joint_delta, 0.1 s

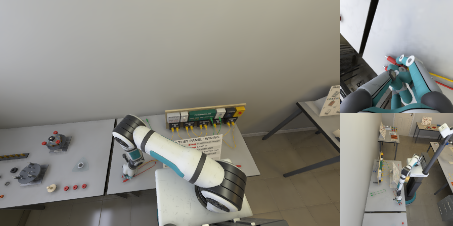R joints -53 78 98 125 28 42, 282 460 818, -12 49 -86, -41 -82 -41, 22, tips 0 32 85, 12 -4 147, -6 -11 125, -7 10 146, 18 6 101. Torso joints 937. Base. Camera 15 180 1874, 59 -9 -80, -14 -99 0

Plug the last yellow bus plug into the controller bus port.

R499501499500500501505t500496515i500500500m491491482r500500500l502501489 B500500500
